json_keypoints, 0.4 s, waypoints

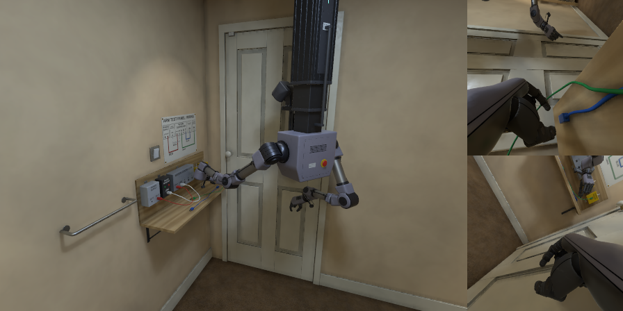R 300 -230 677, 38 -19 -90, 63 77 11, 15, tips 14 25 124, 22 67 126, 5 43 74, -11 40 66, -27 38 59. L 667 244 865, 65 -44 -63, 44 88 -16, 17, tips 14 -24 124, 22 -69 126, 5 -43 74, -11 -40 66, -27 -38 59. Base. Camera -990 1017 1532, 85 -47 -24, -49 -87 0
{"right": {"points": [253.9, -207.3, 785.7, 288.9, -243.4, 675.3, 311.2, -216.1, 679.1], "thumb": [14.4, 25.0, 124.4], "index": [22.3, 67.4, 126.0], "middle": [5.0, 43.4, 73.8], "ring": [-11.3, 39.9, 66.2], "little": [-27.1, 38.1, 59.3]}, "left": {"points": [589.7, 296.7, 940.4, 675.4, 260.9, 862.2, 659.2, 228.0, 868.3], "thumb": [14.4, -23.9, 124.1], "index": [22.4, -68.6, 125.6], "middle": [5.0, -43.4, 73.8], "ring": [-11.3, -40.2, 66.1], "little": [-27.0, -37.6, 59.3]}, "base": [0.0, 0.0, 0.000]}

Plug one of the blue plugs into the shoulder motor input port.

{"right": {"points": [254.0, -207.5, 785.7, 289.1, -243.6, 675.4, 311.3, -216.4, 679.2], "thumb": [14.2, 24.7, 124.0], "index": [22.7, 68.0, 125.5], "middle": [5.0, 43.4, 73.9], "ring": [-11.3, 39.9, 65.9], "little": [-27.4, 37.9, 58.8]}, "left": {"points": [593.9, 294.7, 913.5, 679.5, 258.7, 835.3, 663.0, 226.1, 841.0], "thumb": [14.5, -23.9, 124.1], "index": [21.9, -68.1, 125.7], "middle": [5.0, -43.2, 73.2], "ring": [-11.5, -40.2, 65.4], "little": [-27.2, -37.8, 59.0]}}
